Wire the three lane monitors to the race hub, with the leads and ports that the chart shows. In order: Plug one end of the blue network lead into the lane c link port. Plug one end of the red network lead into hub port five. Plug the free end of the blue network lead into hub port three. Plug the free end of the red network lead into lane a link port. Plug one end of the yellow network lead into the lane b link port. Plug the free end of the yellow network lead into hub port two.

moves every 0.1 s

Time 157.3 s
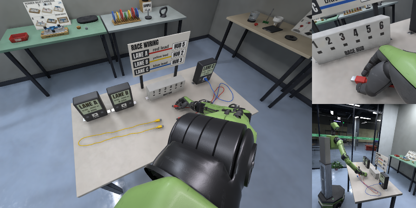C552 R536685390430571506507498600010t516529624i515564625m506543574r490541566e573602310 E446552

Rt499504500i500495500
Rt499504500i500495500
Rt499504500i500495500
Rt499501500i500498500
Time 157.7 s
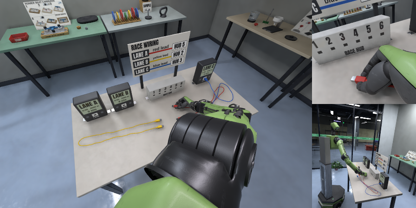C552 R536685390430571506507498600004t516532625i516560626m506543574r490541566e573602310 E446552

Rt500506498i501494498m500500499r500500499
Rt500511496i502490496m500500497r500500497
R500497500499500500500i502489496
R500489501497500500500t500512496i502489496m500500497r500500497
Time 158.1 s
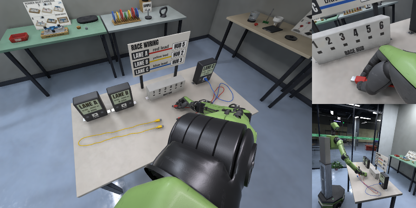C552 R536685390430571506507499600003t516533624i516558625m506543572r490541564e573601310 E446552

R501480505495500498500m500500497r500500497
R502475509492503494500m500500497
R502474511492506490500t501513496i502487495m500500497r500500497
R502477512494508487500t502516495i503484494m500500497r500501497
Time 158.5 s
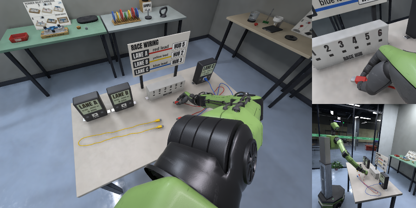C552 R537677393436577502512507599003t515534624i516558625m506544569r490541561e579588316 E446552

R502481512497509486500t502518493i503482492m500500497
R503484511499510487500t502521492i503479491m500500497r500501497
R503487509502511488500t503524490i503477489m500500497
R502488509504513490500t503522491i504478490r500501498
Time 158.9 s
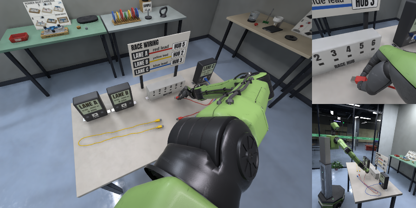C552 R540670398452587509527505596002t515534624i516558625m506544565r490542557e580573324 E446552

R502490507505515493500t503519493i503481492m500501498
R503491506506516496500t502511497i502489496m500501498r500501499
R503492506506517499500i502489496
R502493506507517502500
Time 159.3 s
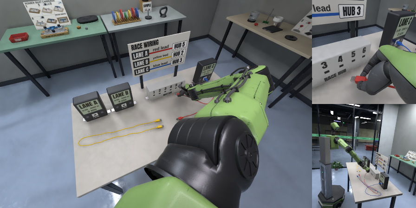C552 R542667402461589526548496588003t516533624i517558625m507545563r490543556e579571326 E446552

R503494505506517504500
R503494506506517505500
R503494507506517506500
R502495506506517507500
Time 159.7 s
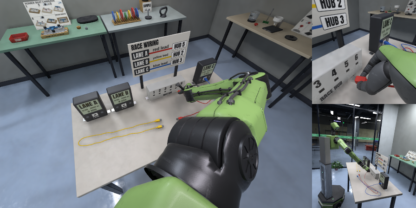C552 R543664405463583542568493573003t516533624i516558625m507545562r490543556e579576323 E446552

R502495506506517507500
R502495507506516507500
R502494508506516508500
R503493508506516509500
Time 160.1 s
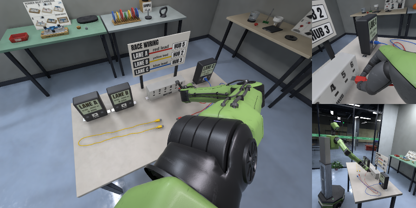C552 R544662409467575557584496554003t516533624i516558625m507545562r490543556e578582321 E446552

R503494506505513507500
R502497503503507503500
R500499501501502501500
hold
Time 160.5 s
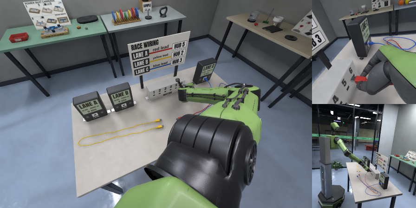C552 R545660410469571564590500543003t516533624i516558625m507545562r490543556e577585321 E446552

hold
R500501499
R500507499e500507500
R500516499e500516500
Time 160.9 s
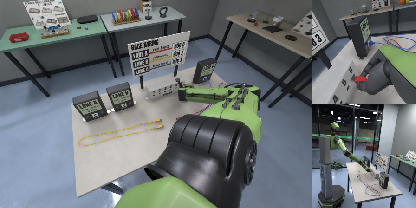C552 R545660410469570564590500544003t516533624i516558625m507545562r490543556e577585321 E446552

R500524500e500524500
R500526500e499527499
R500526500e499526499
R499521499e500522500
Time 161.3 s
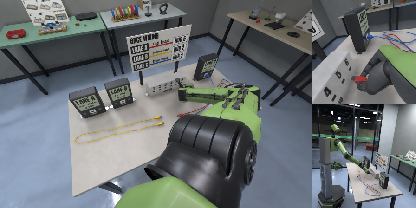C552 R545661410469571564590500544003t516533624i516558625m507545562r490543556e576585320 E446552

R499513499
R500504500
hold
hold
